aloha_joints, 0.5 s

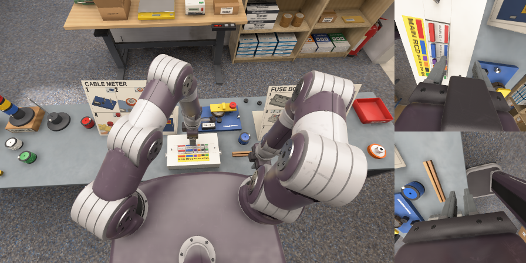R joints 27 5 81 98 1 -3 -117, 235 -280 110, 0 0 -100, -100 3 0, 20. L joints -32 65 -2 105 -2 13 119, 396 -16 98, 0 1 -100, 100 -7 0, 65. Torso joints 846. Base. Camera 6 -7 902, 46 -4 -89, -8 -100 0
[-0.551, 1.132, -0.043, 1.835, -0.030, 0.222, 2.085, 0.69, 0.478, 0.081, 1.406, 1.704, 0.018, -0.049, -2.038, 0.21, 0.846, 0.000, 0.000, 0.000]

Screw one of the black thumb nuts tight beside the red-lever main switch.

[-0.434, 0.962, -0.089, 1.876, -0.015, 0.400, 1.395, 0.69, 0.478, 0.081, 1.406, 1.703, 0.015, -0.048, -2.035, 0.21, 0.846, 0.000, 0.000, 0.000]
